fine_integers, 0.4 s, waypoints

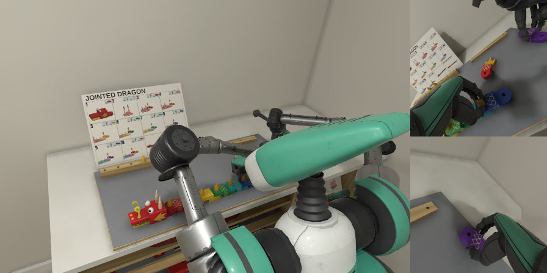R 626 -364 40, 0 1 -100, 26 -97 -1, 33, tips 15 21 124, 24 70 125, 6 70 125, -10 43 56, -22 42 51. L 499 -102 57, 4 -2 -100, -100 -1 -4, 11, tips 15 -35 123, 24 -61 125, 6 -61 125, -10 -43 56, -22 -42 51. Base. Camera -130 419 726, 75 -41 -53, -45 -89 6
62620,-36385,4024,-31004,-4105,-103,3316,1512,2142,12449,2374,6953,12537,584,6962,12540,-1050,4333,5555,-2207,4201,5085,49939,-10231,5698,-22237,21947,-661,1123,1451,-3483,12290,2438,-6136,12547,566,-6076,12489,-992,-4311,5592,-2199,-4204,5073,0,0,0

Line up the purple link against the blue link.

62664,-36401,4076,-31000,-4105,-99,1853,1608,3581,12152,2285,6120,12357,557,6228,12330,-1026,4280,5557,-2161,4198,5076,49938,-10097,6225,-22223,21931,-607,3476,1550,-2039,12457,2331,-7275,12527,665,-7171,12485,-989,-4193,6006,-2103,-3988,5585,-3,-1,-1
